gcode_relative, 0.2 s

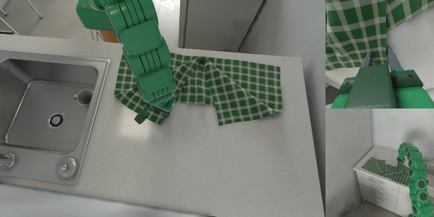R 425 -629 928, 1 1 -100, 95 -31 0, 45. Camera 491 -854 1564, -9 34 -93, 99 13 -5

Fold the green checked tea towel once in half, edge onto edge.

G91 G1 X0.2 Y0.1 Z-5.5
